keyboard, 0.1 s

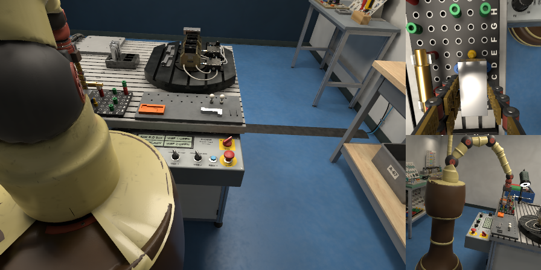R -474 521 811, 1 100 0, -2 0 -100, 41. Base. Camera 1505, 3 67 74, 100 -4 0

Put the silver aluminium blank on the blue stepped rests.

> a1 f2 x10
